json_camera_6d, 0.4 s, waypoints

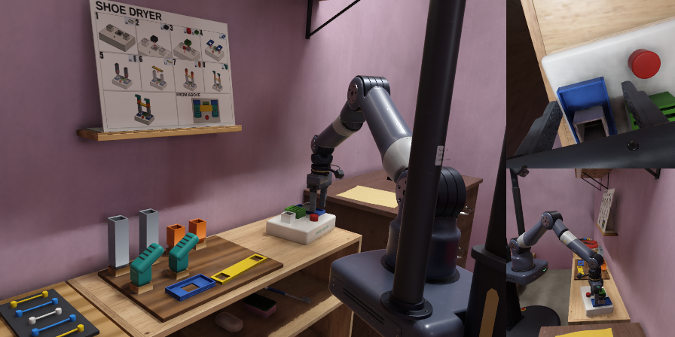R 234 136 1473, -5 98 21, -55 14 -82, 72. Base. Camera 1227, 5 -98 -20
{"arm": {"position": [0.234, 0.136, 1.473], "rotation": [0.831, 0.155, -0.535, -0.555, 0.144, -0.819], "gripper": 0.072}, "base": [0.000, 0.000, 0.000]}

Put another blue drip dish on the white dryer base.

{"arm": {"position": [0.156, 0.138, 1.339], "rotation": [0.970, 0.091, -0.225, -0.239, 0.196, -0.951], "gripper": 0.072}, "base": [0.000, 0.000, 0.000]}
